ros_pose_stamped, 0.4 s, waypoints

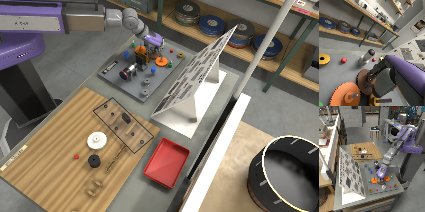R 350 642 41, 0 0 -100, 44 90 0, 14, tips 15 32 122, 24 60 122, 6 61 123, -9 32 78, -18 32 70. Base. Camera 1033 111 842, -42 37 -83, 59 80 6
pose: {position: {x: 0.3498, y: 0.6419, z: 0.0413}, orientation: {x: 0.223, y: 0.975, z: -0.001, w: 0.000}}
gripper: {position: 0.0144}
thumb: {thumb_x: 0.0150, thumb_y: 0.0315, thumb_z: 0.1221}
index: {index_x: 0.0237, index_y: 0.0603, index_z: 0.1224}
middle: {middle_x: 0.0062, middle_y: 0.0615, middle_z: 0.1230}
ring: {ring_x: -0.0086, ring_y: 0.0315, ring_z: 0.0783}
little: {little_x: -0.0182, little_y: 0.0322, little_z: 0.0704}
base: {forward: 0.0000, left: 0.0000, turn_left: 0.000}

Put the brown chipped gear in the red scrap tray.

pose: {position: {x: 0.3490, y: 0.6427, z: 0.0655}, orientation: {x: 0.223, y: 0.975, z: -0.001, w: 0.000}}
gripper: {position: 0.0000}
thumb: {thumb_x: 0.0162, thumb_y: 0.0436, thumb_z: 0.1184}
index: {index_x: 0.0226, index_y: 0.0573, index_z: 0.1214}
middle: {middle_x: 0.0062, middle_y: 0.0555, middle_z: 0.1210}
ring: {ring_x: -0.0085, ring_y: 0.0301, ring_z: 0.0732}
little: {little_x: -0.0159, little_y: 0.0310, little_z: 0.0653}
base: {forward: 0.0000, left: 0.0001, turn_left: 0.000}
